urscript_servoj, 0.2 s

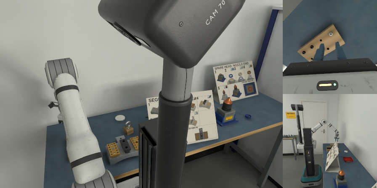R joints 86 45 88 0 47 -54, 98 -606 106, 0 -1 -100, -54 -84 0, 31. Torso joints 588. Base. Camera 79 369 806, -36 -81 -47, -91 41 0
servoj([1.5068, 0.7852, 1.5343, -0.0019, 0.8167, -0.9404])
rq_move(182)
set_torso([0.588])
set_base([0.000, 0.000, 0.0000])

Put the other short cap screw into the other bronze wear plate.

servoj([1.5010, 0.7977, 1.5102, -0.0004, 0.8287, -1.1014])
